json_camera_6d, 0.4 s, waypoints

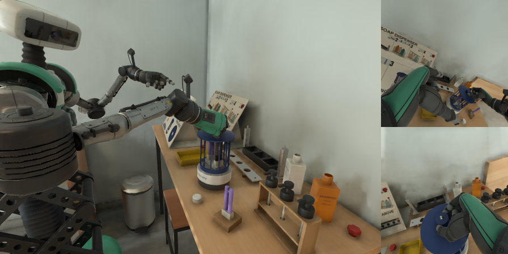R 92 7 689, 18 40 90, 97 8 -23, 17, tips 15 24 124, 15 67 125, 6 44 64, -9 40 58, -21 40 52. L -136 -194 879, 46 60 -66, -87 17 -46, 72, tips 15 12 123, 15 -106 124, 6 -44 74, -10 -40 67, -21 -39 60. Camera 442, 0 -95 -31
{"right": {"position": [0.092, 0.007, 0.689], "rotation": [0.162, -0.912, 0.377, 0.971, 0.079, -0.226], "gripper": 0.017, "thumb": [0.015, 0.024, 0.124], "index": [0.015, 0.067, 0.125], "middle": [0.006, 0.044, 0.064], "ring": [-0.009, 0.040, 0.058], "little": [-0.021, 0.040, 0.052]}, "left": {"position": [-0.136, -0.194, 0.879], "rotation": [0.164, -0.783, -0.601, -0.874, 0.167, -0.456], "gripper": 0.072, "thumb": [0.015, 0.012, 0.123], "index": [0.015, -0.106, 0.124], "middle": [0.006, -0.044, 0.074], "ring": [-0.010, -0.040, 0.067], "little": [-0.021, -0.039, 0.060]}}

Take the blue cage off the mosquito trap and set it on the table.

{"right": {"position": [0.091, -0.039, 0.672], "rotation": [0.160, -0.912, 0.376, 0.971, 0.078, -0.226], "gripper": 0.001, "thumb": [0.016, 0.032, 0.122], "index": [0.016, 0.058, 0.123], "middle": [0.006, 0.044, 0.063], "ring": [-0.010, 0.043, 0.056], "little": [-0.021, 0.041, 0.051]}, "left": {"position": [-0.136, -0.194, 0.879], "rotation": [0.163, -0.783, -0.601, -0.874, 0.168, -0.456], "gripper": 0.072, "thumb": [0.015, 0.012, 0.123], "index": [0.015, -0.106, 0.124], "middle": [0.006, -0.043, 0.075], "ring": [-0.010, -0.040, 0.067], "little": [-0.021, -0.039, 0.061]}}
